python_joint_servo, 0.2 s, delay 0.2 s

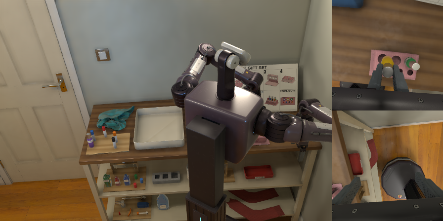R joints 81 67 -97 124 -78 -12 20, 358 -258 144, 0 0 -100, -81 -58 -1, 110. L joints 101 14 -116 101 -72 -4 33, 459 58 163, 16 13 -98, 61 -79 0, 19. Torso joints 811. Base. Camera -945 -507 1440, 60 50 -63, 58 -81 -9
right.servo_j([1.409, 1.172, -1.702, 2.165, -1.365, -0.212, 0.353])
right.gripper.move(0.110)
left.servo_j([1.762, 0.243, -2.024, 1.760, -1.254, -0.070, 0.584])
left.gripper.move(0.019)
torso.move(0.811)
base.move(0.000, 0.000, 0.000)

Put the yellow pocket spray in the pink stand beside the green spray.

right.servo_j([1.414, 1.171, -1.699, 2.170, -1.371, -0.208, 0.359])
left.servo_j([1.741, 0.139, -2.053, 1.624, -1.212, -0.039, 0.534])
left.gripper.move(0.011)
torso.move(0.809)
